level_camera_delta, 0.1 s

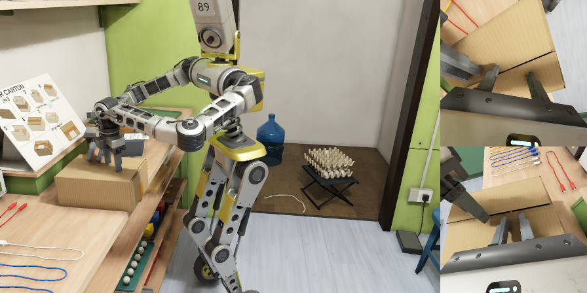R -442 545 1192, -9 61 -79, -99 -1 10, 24. L -361 541 1140, -4 99 12, 69 11 -71, 60. Base. Camera 675, 1 38 92, 100 -1 0

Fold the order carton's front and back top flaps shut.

R499504500501500500500 L501503502494511508499 B500500500
